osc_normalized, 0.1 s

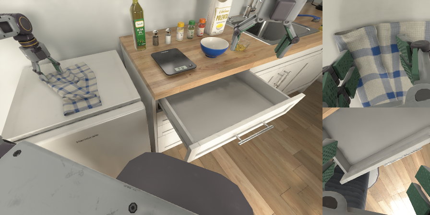R 566 -98 350, 0 0 -100, 0 -100 0, 112. L 470 781 121, 0 0 -100, 98 -21 0, 69. Camera 98 29 553, 61 22 -76, 34 -94 0

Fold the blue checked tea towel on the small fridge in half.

[0.000, 0.001, 0.000, 0.000, 0.000, 0.000, -1.00, -0.001, 0.000, 0.000, 0.000, 0.000, 0.000, -0.24]
